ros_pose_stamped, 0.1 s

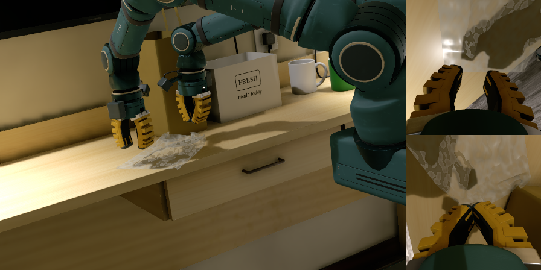R 674 191 64, 10 3 -99, 94 32 10, 0. L 621 380 59, 0 0 -100, -87 -50 0, 32. Camera -754 952 444, 85 -46 -26, -50 -85 -14
right_pose: {position: {x: 0.6741, y: 0.1914, z: 0.0644}, orientation: {x: 0.580, y: 0.813, z: 0.042, w: 0.030}}
right_gripper: {position: 0.0000}
left_pose: {position: {x: 0.6211, y: 0.3804, z: 0.0590}, orientation: {x: -0.865, y: 0.502, z: 0.002, w: 0.001}}
left_gripper: {position: 0.0324}

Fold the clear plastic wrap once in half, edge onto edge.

right_pose: {position: {x: 0.6792, y: 0.1974, z: 0.0514}, orientation: {x: 0.513, y: 0.855, z: 0.066, w: 0.043}}
left_pose: {position: {x: 0.6160, y: 0.3775, z: 0.0490}, orientation: {x: -0.884, y: 0.468, z: 0.002, w: 0.001}}
left_gripper: {position: 0.0309}
